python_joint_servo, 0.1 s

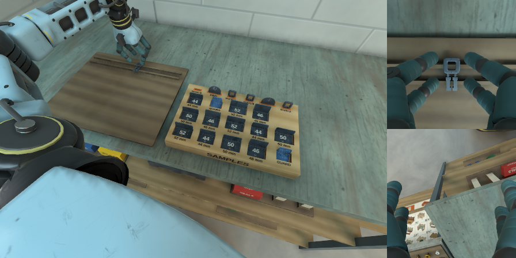R joints 102 91 -73 123 107 -114 -54, 332 -370 186, 0 0 -100, 0 100 0, 112, tips 19 -66 131, 19 66 131, -19 66 131, -19 -66 131. L joints 65 83 -61 81 -97 83 -73, 473 559 51, 18 6 -98, 34 -94 0, 29, tips 18 22 130, 19 -23 130, -19 -24 130, -19 24 130. Torso joints 576. Base. Head 36 56. Camera 110 42 464, 45 33 -83, 59 -81 0
right.servo_j([1.776, 1.580, -1.275, 2.149, 1.859, -1.987, -0.941])
right.gripper.move(0.112)
right.move_thumb(0.019, -0.066, 0.131)
right.move_index(0.019, 0.066, 0.131)
right.move_middle(-0.019, 0.066, 0.131)
right.move_ring(-0.019, -0.066, 0.131)
left.servo_j([1.129, 1.442, -1.058, 1.415, -1.690, 1.452, -1.270])
left.gripper.move(0.029)
left.move_thumb(0.018, 0.022, 0.130)
left.move_index(0.019, -0.023, 0.130)
left.move_middle(-0.019, -0.024, 0.130)
left.move_ring(-0.019, 0.024, 0.130)
torso.move(0.576)
base.move(0.000, 0.000, 0.000)
head.move(0.628, 0.976)

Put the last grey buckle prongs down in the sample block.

left.servo_j([1.114, 1.445, -1.066, 1.421, -1.687, 1.431, -1.261])
left.gripper.move(0.034)
left.move_thumb(0.018, 0.025, 0.130)
left.move_index(0.019, -0.025, 0.131)
left.move_middle(-0.019, -0.025, 0.131)
left.move_ring(-0.019, 0.025, 0.131)
